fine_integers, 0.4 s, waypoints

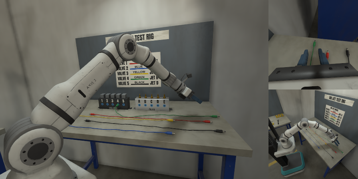R 784 -306 113, 40 -67 -62, -86 -51 0, 32. Base. Camera -58 -398 370, 82 53 -21, 53 -85 -6
78424,-30579,11333,21729,-12336,10480,3198,0,0,0

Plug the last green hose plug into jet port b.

82307,-38244,7308,20040,-14392,9461,3198,-2,-1,1
